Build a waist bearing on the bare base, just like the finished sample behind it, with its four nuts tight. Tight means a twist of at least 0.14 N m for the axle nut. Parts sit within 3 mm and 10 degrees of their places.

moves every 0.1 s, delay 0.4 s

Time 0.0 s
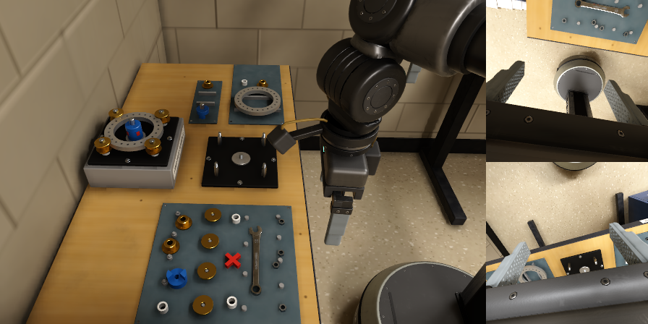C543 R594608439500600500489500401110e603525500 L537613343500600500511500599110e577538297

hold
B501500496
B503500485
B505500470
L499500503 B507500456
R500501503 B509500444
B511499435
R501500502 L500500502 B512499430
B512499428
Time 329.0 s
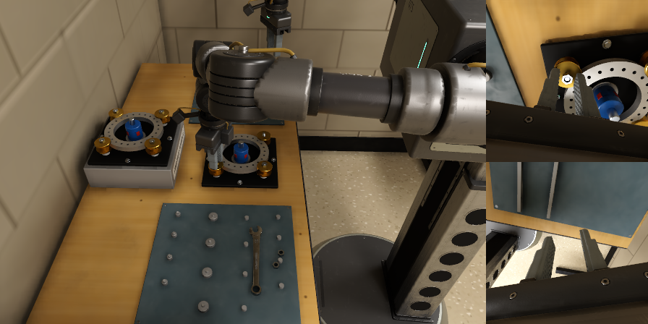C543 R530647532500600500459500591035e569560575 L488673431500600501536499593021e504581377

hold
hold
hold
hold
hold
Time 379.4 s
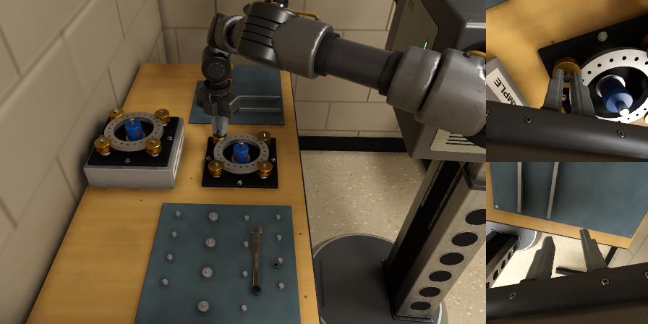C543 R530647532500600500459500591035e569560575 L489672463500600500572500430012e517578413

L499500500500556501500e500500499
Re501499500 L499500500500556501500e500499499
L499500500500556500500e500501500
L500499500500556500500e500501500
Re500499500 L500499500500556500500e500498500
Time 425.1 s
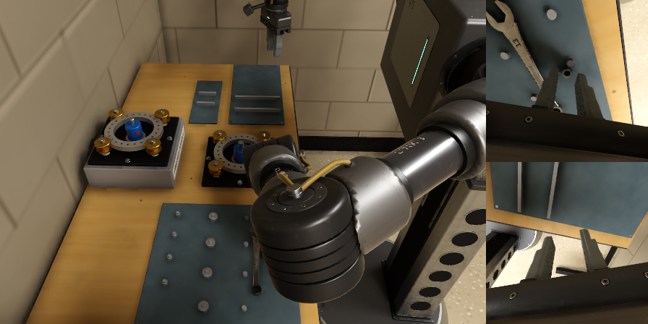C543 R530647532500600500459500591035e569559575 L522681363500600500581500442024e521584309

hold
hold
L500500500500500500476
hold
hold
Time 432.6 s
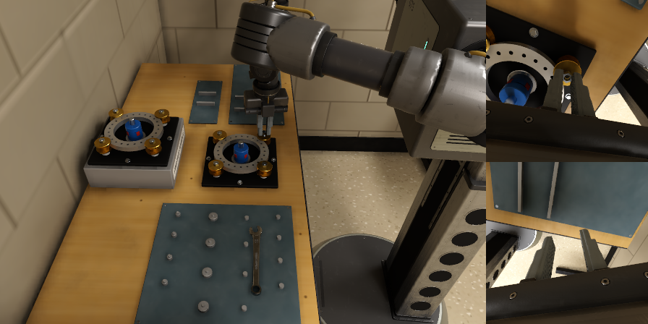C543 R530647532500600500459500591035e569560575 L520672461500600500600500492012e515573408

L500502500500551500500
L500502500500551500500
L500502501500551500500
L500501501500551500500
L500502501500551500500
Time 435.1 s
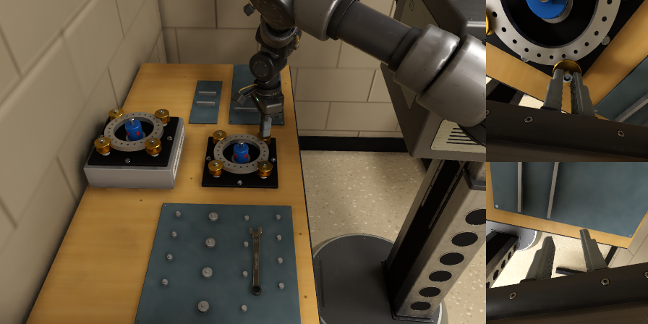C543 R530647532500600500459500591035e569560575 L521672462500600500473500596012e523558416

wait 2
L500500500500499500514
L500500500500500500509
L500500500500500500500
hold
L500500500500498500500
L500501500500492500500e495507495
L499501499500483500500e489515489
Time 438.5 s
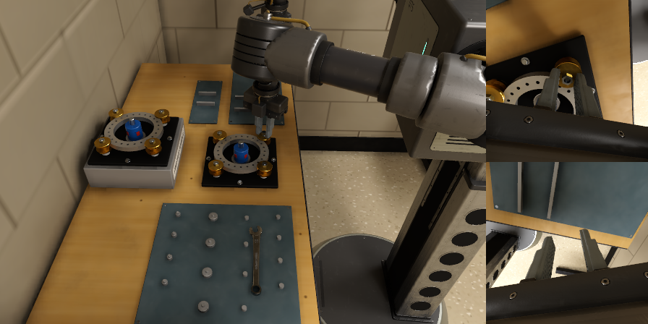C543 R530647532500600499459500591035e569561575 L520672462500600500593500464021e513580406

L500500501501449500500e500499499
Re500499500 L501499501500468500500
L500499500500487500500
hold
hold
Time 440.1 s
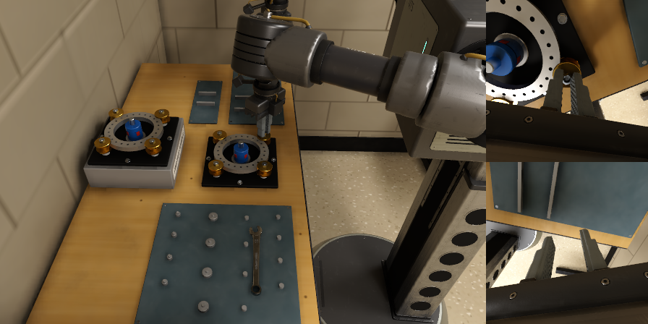C543 R530647532500600499459500591035e569560575 L520672462499600500570500572012e514579406

L500500500500556500500
L500500500500556500500e505483506
L500500499500556500500
L500500500500556501500e503492503
L500500500500556501500e500500500
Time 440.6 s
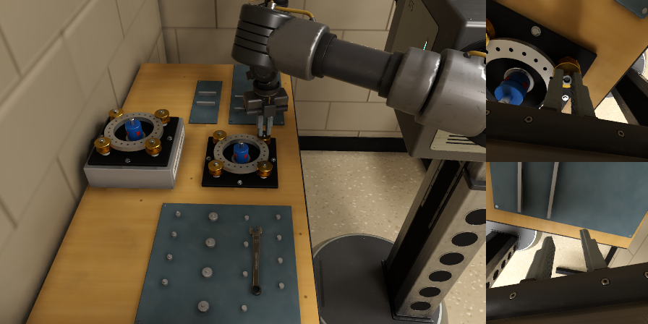C543 R530647532500600500459500591035e569560575 L520672462500600500600500499012e515574408

L500499500500556500500e500500500
L500500500500556500500e499501499
L500500500500556500500e500500500
L500500500500556500500e499500499
L500500500500556500500e499501499
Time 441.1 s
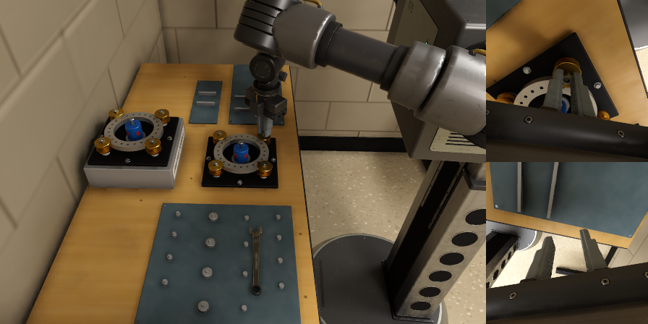C543 R530647532500600499459500591035e569560575 L520672462500600500553500415012e516570409

L500499500500556500500e500499500
L499499500500556500500e499501499
L499499500500556500500
L500499500501556500500e500498500
L500499501501556500500e500499499
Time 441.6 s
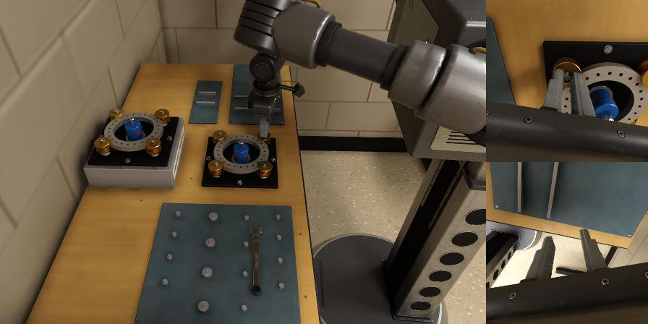C543 R530647532500600500459500591035e569560575 L520672462500600500457500410012e516570409

L500499501500556500500e500501499
L500499501500557500500e500501499
L500499501501556500500e500498500
L500499501501556500500e499499499
L501499501500556500500e500499500
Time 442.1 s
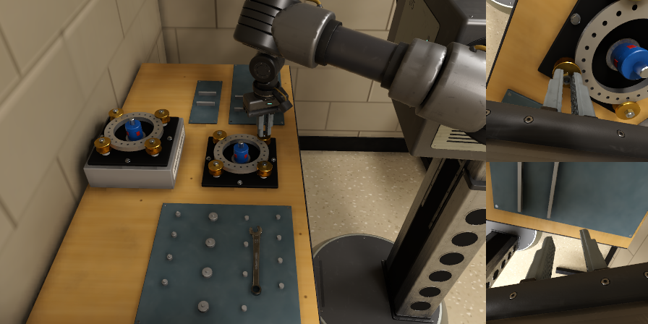C543 R530647532500600500459500591035e569560575 L520672461500600500401500488012e516570410

L501499501500556500500e500501499
L501499501500553500500
L501499500500534500500
L501499500500513500500
hold
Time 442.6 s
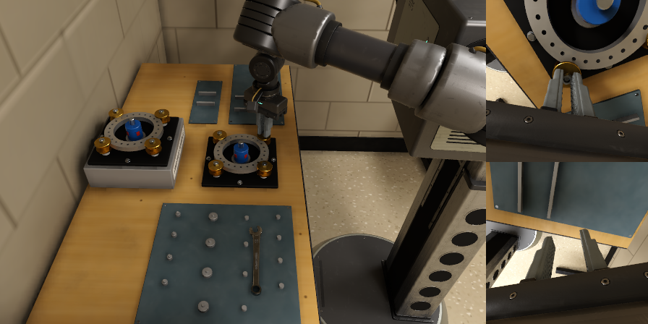C543 R530647532500600500459500591035e569560575 L520672461500600500437500578012e516570410

hold
L501499500500500500515
L501499500500500500509
hold
hold
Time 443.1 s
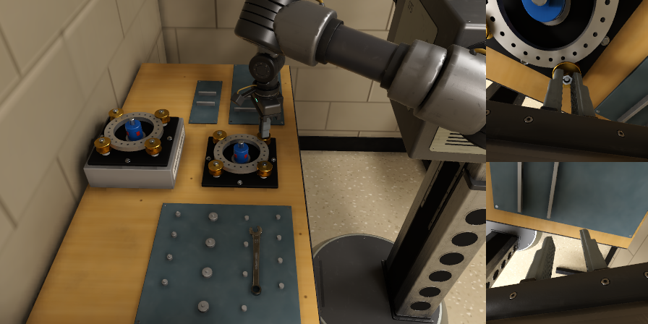C543 R530647532500600499459500591035e569560575 L520672462500600500472500596012e517569410

hold
hold
L500500500500497500500
L500500500500478500500
L500500500501457500500
L500500499501446500500
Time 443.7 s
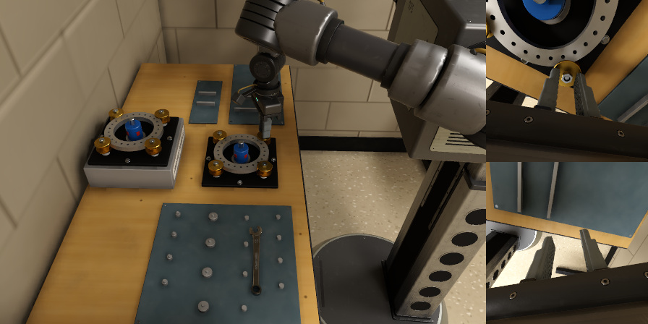C543 R530647532500600499459500591035e569560575 L520672462500600500473500596021e517568410

L499500499500444500500
L500500500500444500500
L501500501500444500500
L501500500500444500500
L500500500500444500500e499506499
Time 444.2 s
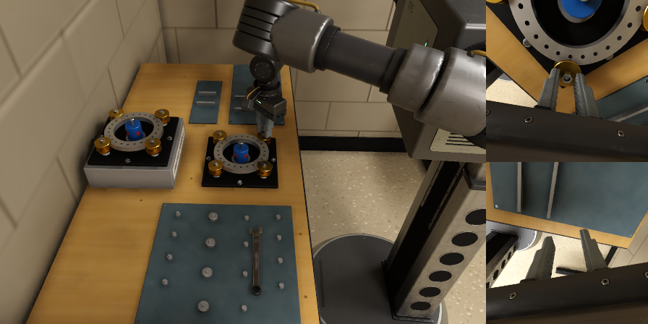C543 R530647532500600499459500591035e569560575 L520672462500600501423500564021e514574407

L500500500500444500500
L500500499500445500500e500498501
Re500501500 L500501499500444500500
L500500500500444500500e501497501
Re502504500 L501501500500444500500
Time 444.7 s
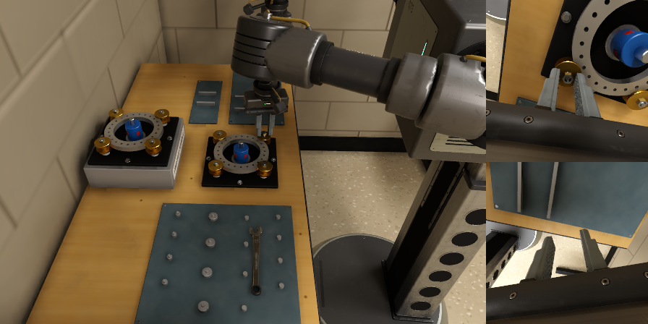C543 R530647532500600500459500591035e569560575 L520672462500600500405500469021e513580406

L499497501500444500500e501494501
L501501499500444500500
L500498500500444500500e500495501
L501500500500444500500e500498501
L500500500500444500500e501496501
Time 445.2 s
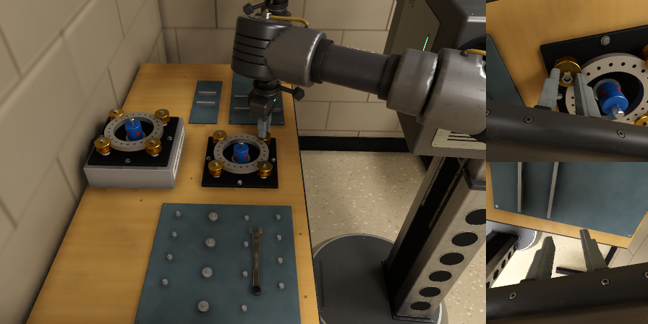C543 R530647532500600500459500591035e569561575 L521673462500600500476500403021e513581406

Re500500500 L500501499500444500500e500501499
L499499500500444500500e499499499
L500499500500444499500e499500500
L501501499500444499500e500501500
L500499500500444500500e499500499
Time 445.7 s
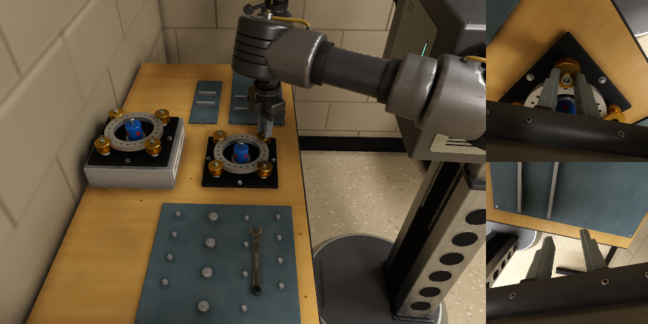C543 R530647532500600500459500591035e570561575 L520673462499600500569500428021e514580406

L500502499500445500500e500501500
L500500500500444500500
L500498500500447500500e499503499
L502502499500466500500e500500500
L500500500
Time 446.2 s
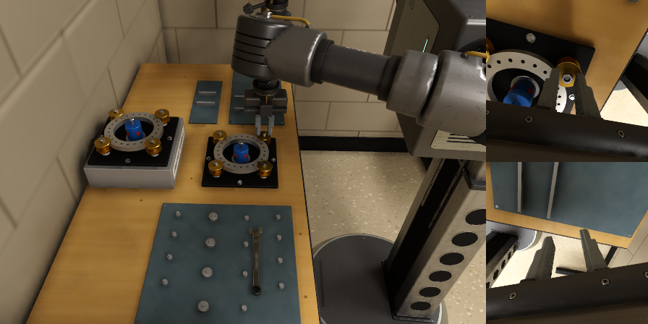C543 R530647532500600500459500591035e569560575 L521673462500600500598500519021e513580406

L500500500500498500500
hold
hold
L500500500500500500479
hold
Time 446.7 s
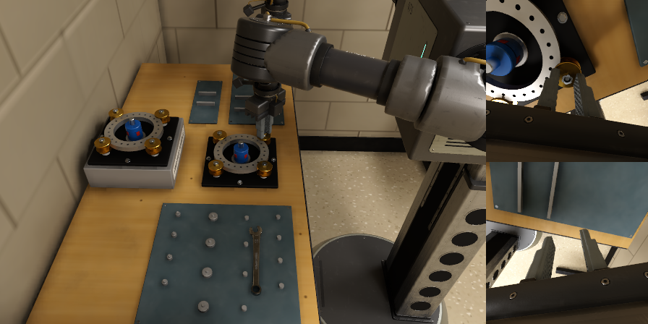C543 R530647532500600499459500591035e569560575 L521672462500600500570500572021e513580406

hold
hold
hold
hold
L501500500500523500500
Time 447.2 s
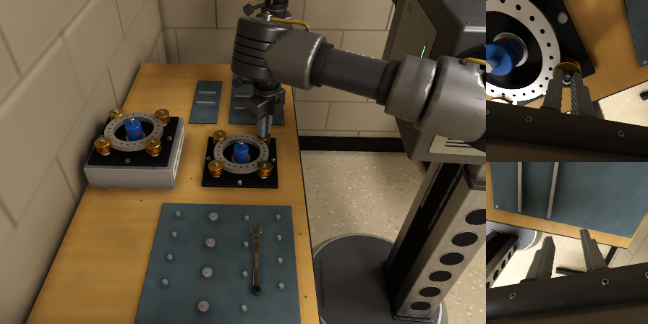C543 R530647532500600499459500591035e569560575 L520672462500600500569500572012e513580406

L501500500500545500500
L501500500500555500500e503485504
L501500500500556500500
L500500500500557500500
L500500500500557500500e505484506
L500500500500556500500
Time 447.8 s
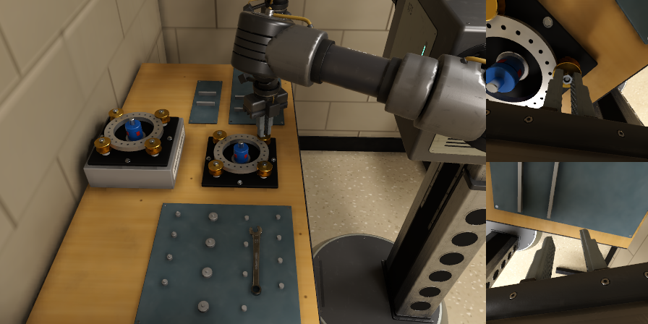C543 R530647532500600500459500591035e569560575 L520672462500600500595500530012e514577407

L500500500500556500500e503493504
L500500500500556500500e500501500
L500500500500556500500e500501500
L500500500500556501500e500502500
L500500500500556501500e500500500
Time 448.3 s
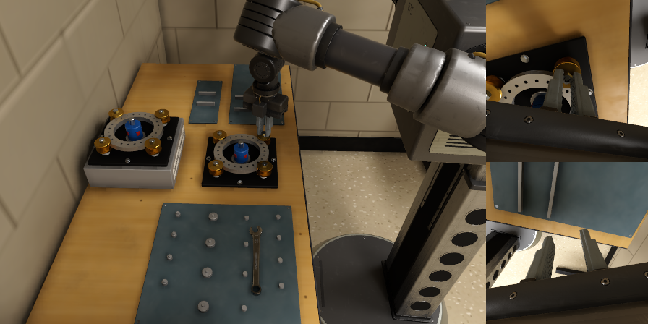C543 R530647532500600499459500591035e569560575 L520672462500600500576500435012e516570409

L500500500500556500500e499501499
L500500500500556500500e499501499
L500500500500556500500e500499500
L500499500500556500500e500498500
L500499500500556500500e501498500
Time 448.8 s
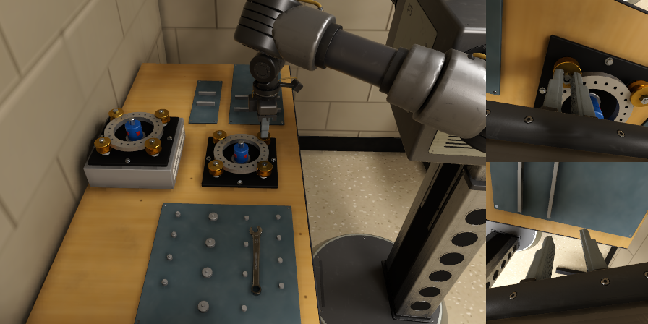C543 R530647532500600499459500591035e569560575 L520673462500600500486500401012e516570409

L500499500500556500500e500500499
L500499500500556500500e500499500
L500499500500556500500e499500500
L500499500500556500500e499501499
L500499500500556500500e500499499
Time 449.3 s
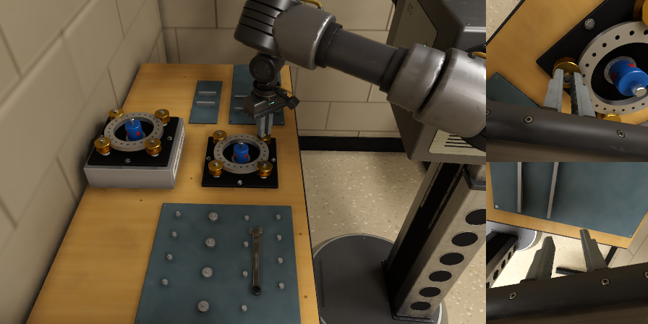C543 R530647532500600500459500591035e570561575 L520673462500600500409500460012e516570409

L500499500500556500500e500500499
L500499500500556500500e500499500
L500499500500556500500e499500500
L500499500500552500500
L500499500500534500500
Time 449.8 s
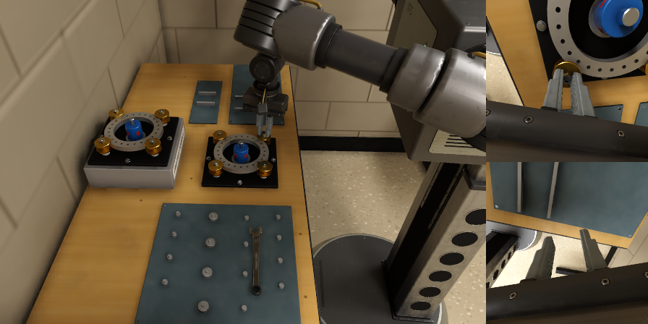C543 R530647532500600499459500591035e569561575 L520673462500600500417500556012e516570409

L500499500500514500500
hold
hold
L500499500500500500514
L500499500500500500509
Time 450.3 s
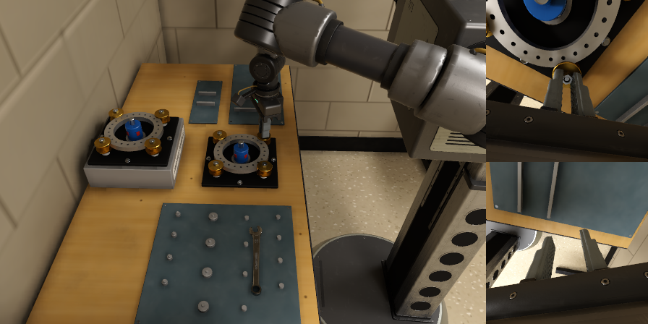C543 R530647532500600500459500591035e569560575 L520673462500600500473500596012e516569410

hold
hold
L500500500500496500500
L500500500500477500500
L501500500500457500500
L501500499500446500500
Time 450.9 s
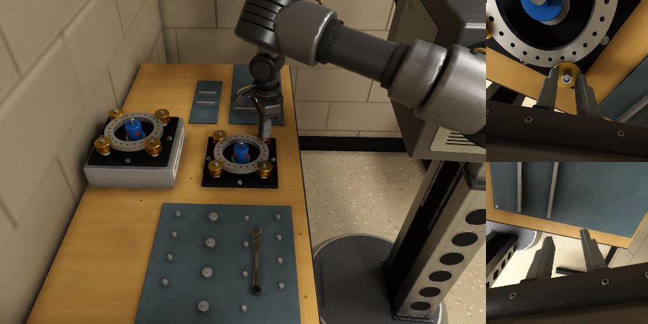C543 R530647532500600499459500591035e569560575 L520672462500600500473500596021e516569410

L500500499500444500500
L499500500500445500500
L500500500500444500500
L501500500500444500500
L500500500500444500500e499508498
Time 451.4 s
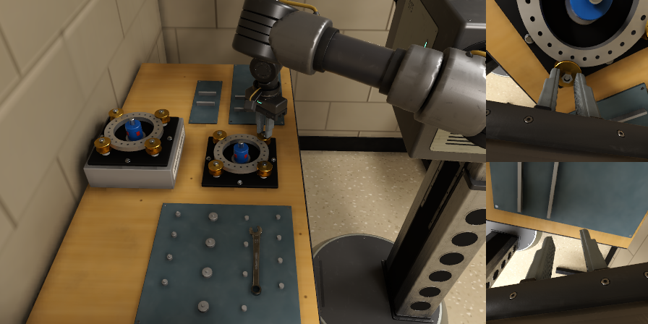C543 R530647532500600499459500591035e569560575 L520672462500600500417500555021e515574408

L500500500500444500500e500503500
Re500501500 L500500500500444500500e500499500
L501501500500444500500e500500500
L500501499500444500500e501498501
L500498500500444500500
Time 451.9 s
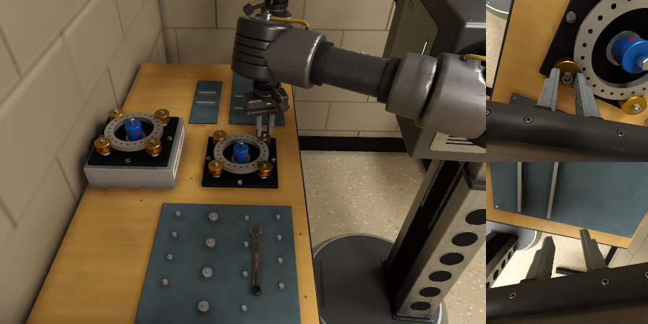C543 R530647532500600499459500591035e569559575 L520672462500600500409500459021e513580406

L500499500500444500500e500498501
L501501499500444500500
L500499500500444500500e501497501
Re502502500 L501500500500444500500
L500500500500444500500e501497501
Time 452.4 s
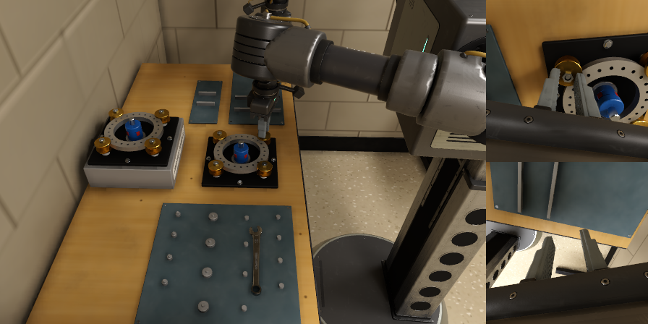C543 R530647532500600500459500591035e569559575 L520673462500600500486500401021e513580406

Re503505499 L500501499500444499500
L499498500500444500500e500494501
L501502499500444500500e500498501
L500498500500444500500e501493501
L501500500500444499500e500501500
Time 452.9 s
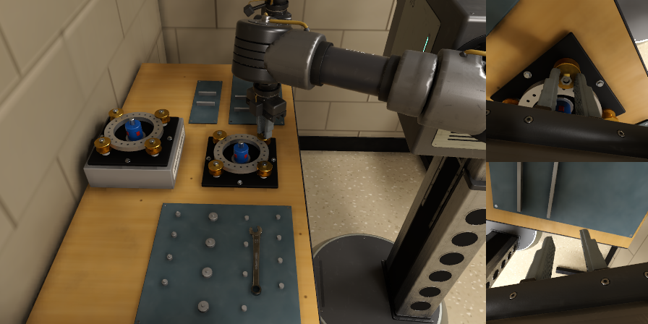C543 R530647532500600499459500591035e568559575 L520672462500600500576500435021e513580406

Re501499499 L500500500500444500500e500500500
L500500499500443500500
L500500499500448500500
L500499500500467500500e499506498
Re500500500 L500501500500487500500
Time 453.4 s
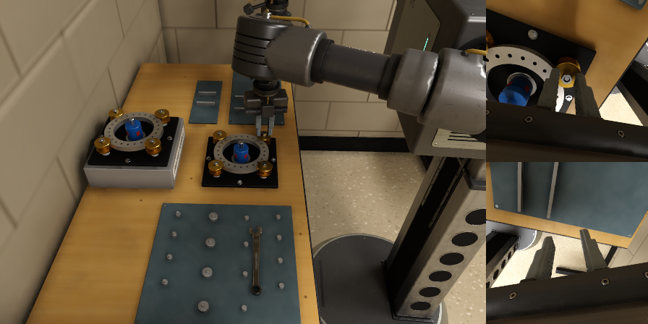C543 R530647532500600499459500591035e569559575 L520672462500600500596500530021e514580406

hold
hold
L501502499500500500500
L500500500500500500479
hold
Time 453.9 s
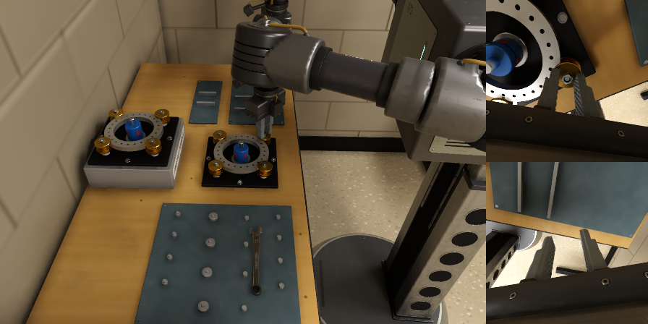C543 R530646532500600499459500591035e569559575 L520672462500600500570500572021e513581406

hold
hold
hold
hold
L500500500500522500500
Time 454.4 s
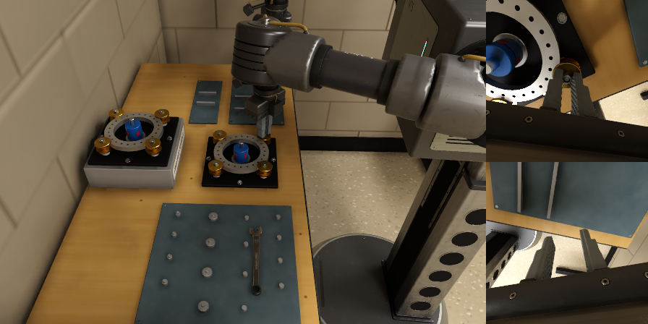C543 R530647532500600499459500591035e569560575 L520673462500600500570500572012e513582406

L500500500500545500500
L500500500500555500500
L500500500500556500500
L500500500500556500500
L500500500500556500500e504483505
L500500500500556500500
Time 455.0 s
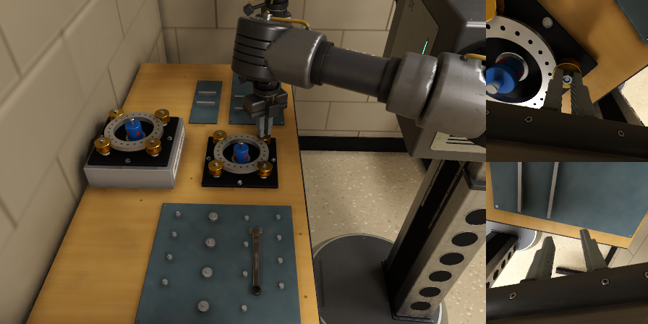C543 R530647532500600500459500591035e569560575 L520673462500600500596500529012e514579406

L500499500500556501500
L500499500500556501500e502492503
L500499500500556500500
L500499500500556500500e500498500
L500499500500556500500e499502498
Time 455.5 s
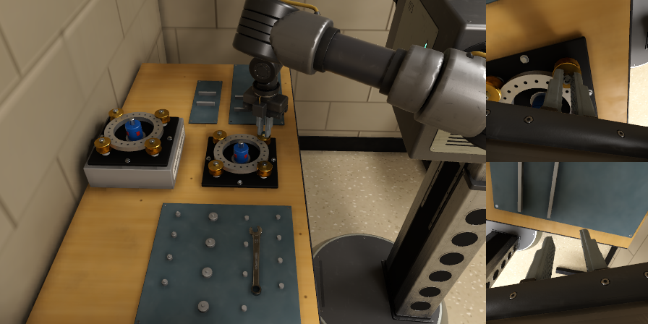C543 R530647532500600499459501591035e569560575 L520673462500600500576500435012e516571409

L500499500500556500500
L500499500500556500500e500500499
L500499500500556500500e499501499
L500499500501556500500e499501498
L500499501501556500500e499500499
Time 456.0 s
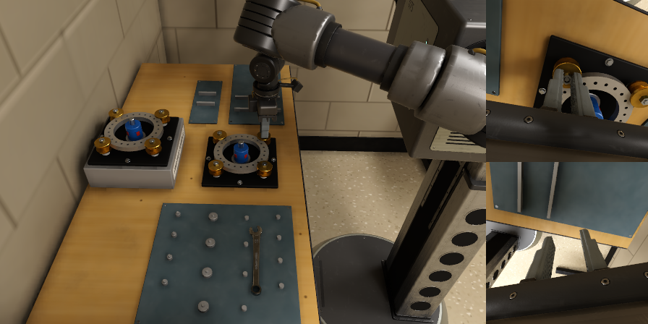C543 R530647532500600499459500591035e569560575 L520673462500600500485500401012e516570410

L500499501500556500500e500500500
L500499501500556500500e500501500
L500499501500556500500e500500499
L500499501500556500500e499499499
L500499501501556500500e499500499
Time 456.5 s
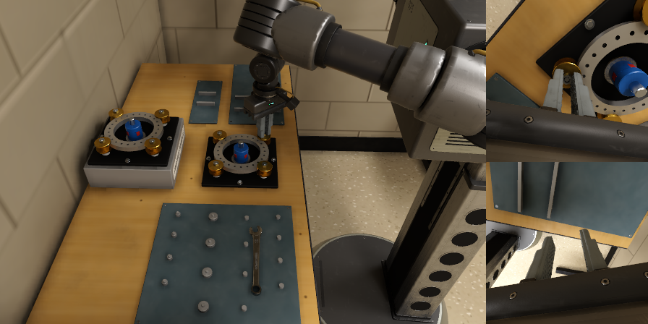C543 R530647532500600500459500591035e569560575 L520673462500600500409500460012e516571410

L500499501501556500500e500498499
L500499500500556500500e500498500
L500499500500556500500e501497501
L500499500500552500500
L500498500500534500500
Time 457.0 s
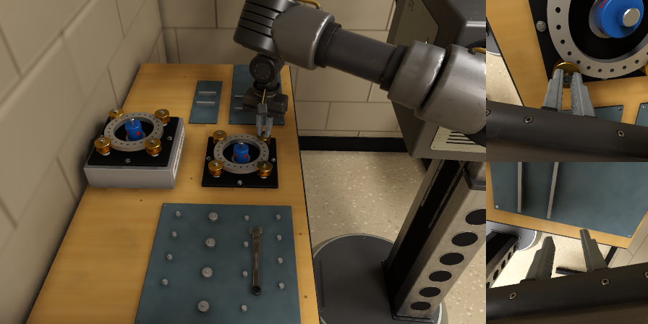C543 R530647532500600500459500591035e569560575 L520673462500600500417500556012e516571409

hold
hold
L500498500500500500500
hold
hold
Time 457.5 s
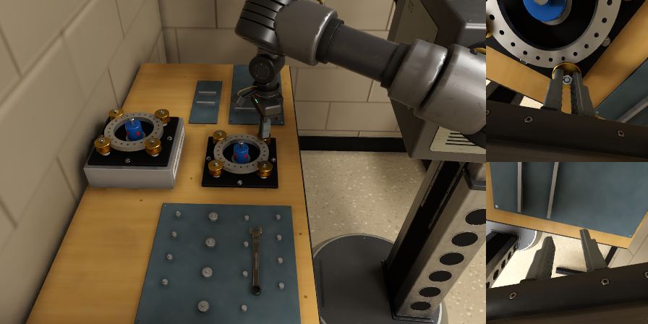C543 R530647532500600499459500591035e569560575 L520673462500600500473500596012e517568410

L500498500500500500514
L500498500500500500509
hold
L501500499
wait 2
L500500500500488500500
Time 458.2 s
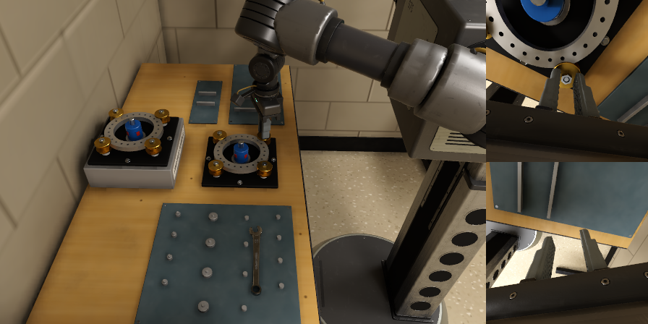C543 R530647532500600499459500591035e569560575 L520672462500600500473500596026e517568410

L500500500500467500500
L500500500500450500500
L500500500500444500500
L500500500500444500500
L501500500500445500500
